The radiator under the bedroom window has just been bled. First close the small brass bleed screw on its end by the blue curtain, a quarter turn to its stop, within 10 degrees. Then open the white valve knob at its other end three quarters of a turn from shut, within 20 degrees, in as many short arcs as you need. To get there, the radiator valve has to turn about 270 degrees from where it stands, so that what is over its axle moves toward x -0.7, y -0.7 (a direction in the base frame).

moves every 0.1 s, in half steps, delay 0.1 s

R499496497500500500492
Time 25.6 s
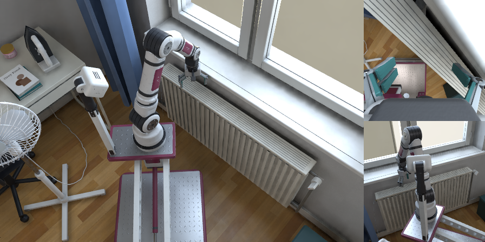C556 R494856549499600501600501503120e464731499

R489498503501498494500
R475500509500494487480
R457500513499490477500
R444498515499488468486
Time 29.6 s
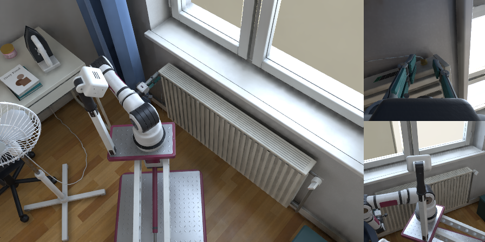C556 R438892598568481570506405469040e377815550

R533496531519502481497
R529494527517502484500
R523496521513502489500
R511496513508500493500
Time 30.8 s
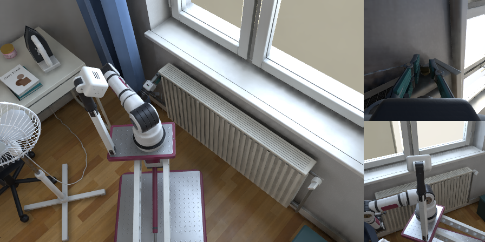C556 R445892606565460564491412454022e382832553

R502498501491500509500
R502498501483500516500
R502498501477500522500
R502496501475500525500
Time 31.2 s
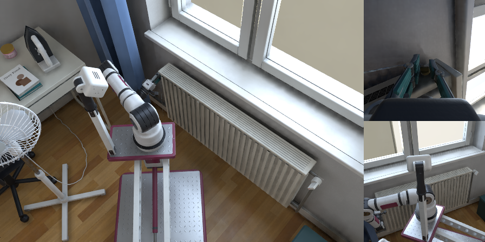C556 R445892606568470567497408462022e381826553

R504496502471500528500
R504496502471500528500
R504498502474502527500
R504498502474502527500
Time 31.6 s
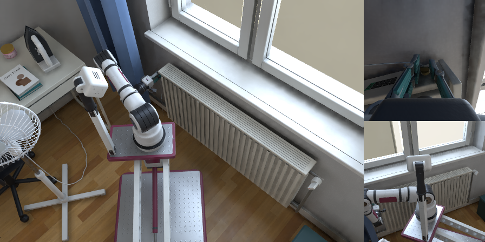C556 R445891605571499570516403482022e383807553

R504498502472500526500
R504498502474500527500
R504498502473500529500
R504498502473500529500
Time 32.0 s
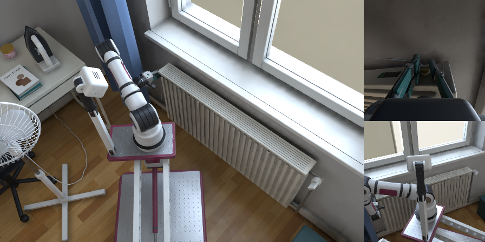C556 R445890605569527567535406502022e391789553

R504498502474500527500
R504498502474500527500
R505498503474500527500
R505498503474502527500
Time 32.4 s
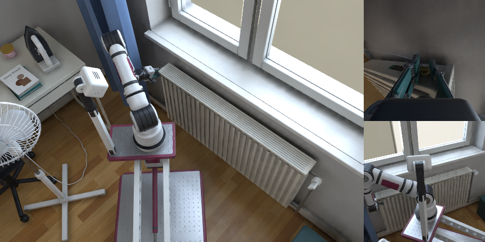C556 R445889605561553559552417520022e402773550

R506500501476502528500
R506500501477500526500
R506500501479502523500
R506500501479502523500
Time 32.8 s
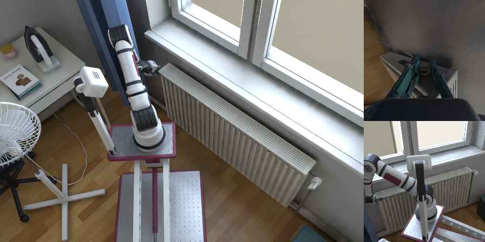C556 R445888606549574545567434535022e413762547

R506500501481502522500
R506502501484500521500
R506502501485502519500
R506502501483502518500
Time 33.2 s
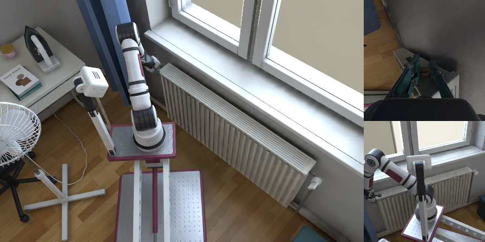C556 R445888606537587533575451544022e423758546

R506502501484502517500
R504500500491502513500
R504500500495502509500
hold
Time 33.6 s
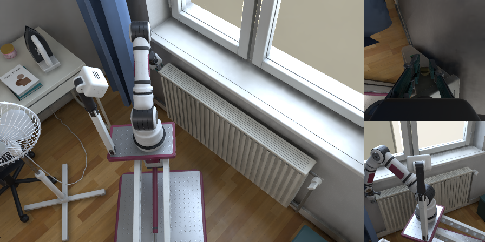C556 R445888606528593524580464548022e438757547

R503500499
hold
R503500499502500501514
hold
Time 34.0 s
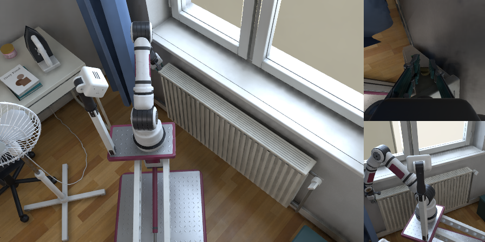C556 R445888606527594523580465548022e439758547

hold
hold
hold
R503500499
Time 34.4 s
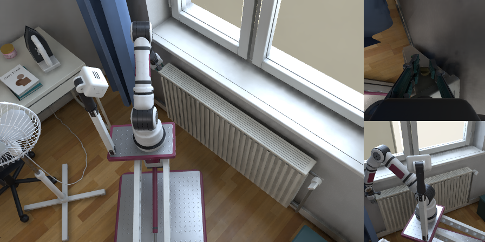C556 R446888606527593523580465548031e439758547

hold
hold
hold
hold
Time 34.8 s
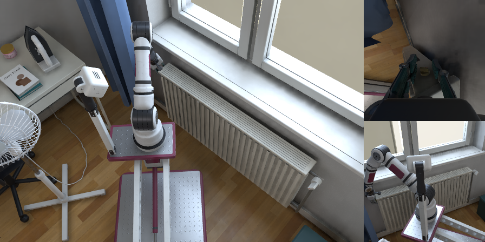C556 R446888606527593523580465548036e439758547

R499492497
hold
hold
hold
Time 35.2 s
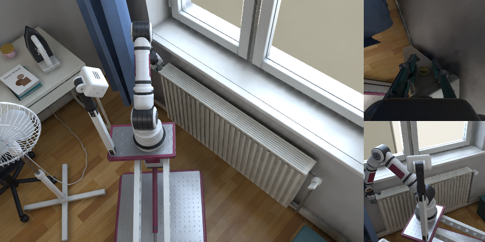C556 R446888606527593523580465548036e439757547

R490468493499504502504
R482440488498506504500
R476422485498508504500
R477416479498512504500
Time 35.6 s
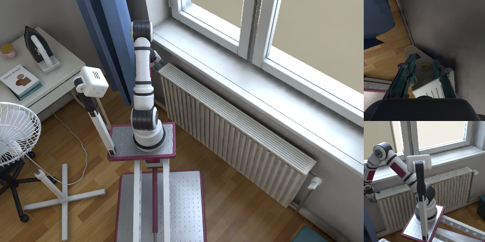C556 R443880605526594522582467546040e440753543

R494420465499516506500
R517430452498520508500
R542454439496524512500
R560472426496526512500
